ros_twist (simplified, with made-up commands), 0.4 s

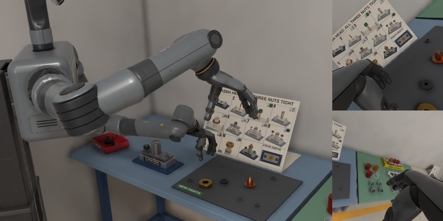R 543 -270 439, 0 0 -100, 100 0 0, 96, tips 17 -13 122, 29 106 123, 6 107 125, -18 107 121. L 575 147 105, -1 0 -100, -80 -60 0, 42, tips 17 -18 123, 26 -76 125, 6 -76 125, -13 -40 66. Camera 230 -1270 853, 13 93 -35, 98 -16 -7

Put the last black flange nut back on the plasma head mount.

right_twist: {linear: {x: 0.000, y: 0.000, z: 0.000}, angular: {x: 0.00, y: 0.00, z: 0.00}}
right_gripper: {position: 0.096}
right_thumb: {thumb_x: 0.000, thumb_y: 0.000, thumb_z: 0.000}
right_index: {index_x: 0.000, index_y: 0.000, index_z: 0.000}
right_middle: {middle_x: 0.000, middle_y: 0.000, middle_z: 0.000}
right_ring: {ring_x: 0.000, ring_y: 0.000, ring_z: 0.000}
left_twist: {linear: {x: 0.116, y: -0.133, z: -0.104}, angular: {x: 0.00, y: 0.00, z: 0.12}}
left_gripper: {position: 0.042}
left_thumb: {thumb_x: 0.000, thumb_y: 0.000, thumb_z: 0.000}
left_index: {index_x: 0.000, index_y: 0.000, index_z: 0.000}
left_middle: {middle_x: 0.000, middle_y: 0.000, middle_z: 0.000}
left_ring: {ring_x: 0.000, ring_y: 0.000, ring_z: 0.000}
